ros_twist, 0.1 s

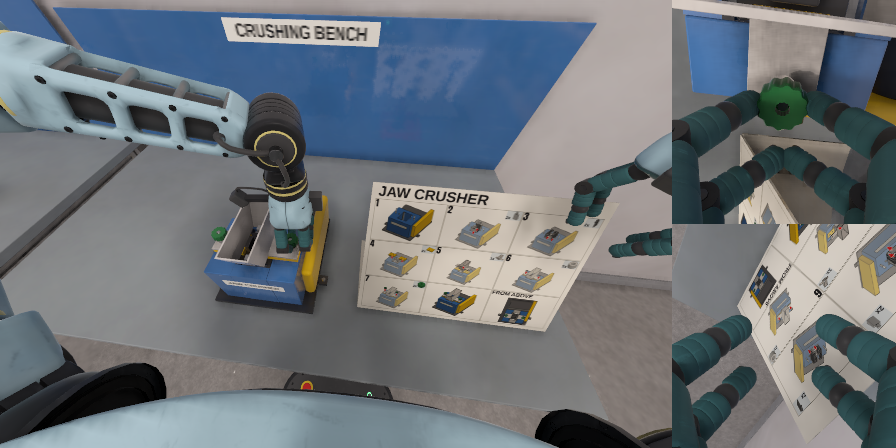R 331 -333 314, 0 -1 -100, 87 49 0, 36, tips 19 -26 131, 19 26 131, -19 26 131, -19 -26 131. L 361 98 185, 0 0 -100, 100 7 0, 21, tips 19 18 131, 19 -20 131, -19 -5 127, -19 6 126. Camera 127 6 549, 60 5 -80, 9 -100 0

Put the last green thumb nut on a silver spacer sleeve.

right_twist: {linear: {x: 0.000, y: 0.000, z: 0.000}, angular: {x: 0.00, y: 0.00, z: 0.00}}
right_gripper: {position: 0.037}
right_thumb: {thumb_x: 0.000, thumb_y: 0.000, thumb_z: 0.000}
right_index: {index_x: 0.000, index_y: 0.000, index_z: 0.000}
right_middle: {middle_x: 0.000, middle_y: 0.000, middle_z: 0.000}
right_ring: {ring_x: 0.000, ring_y: 0.000, ring_z: 0.000}
left_twist: {linear: {x: -0.025, y: -0.002, z: 0.000}, angular: {x: 0.00, y: -0.04, z: -1.16}}
left_gripper: {position: 0.007}
left_thumb: {thumb_x: 0.000, thumb_y: 0.000, thumb_z: 0.000}
left_index: {index_x: 0.000, index_y: 0.000, index_z: 0.000}
left_middle: {middle_x: 0.000, middle_y: 0.000, middle_z: 0.000}
left_ring: {ring_x: 0.000, ring_y: 0.000, ring_z: 0.000}
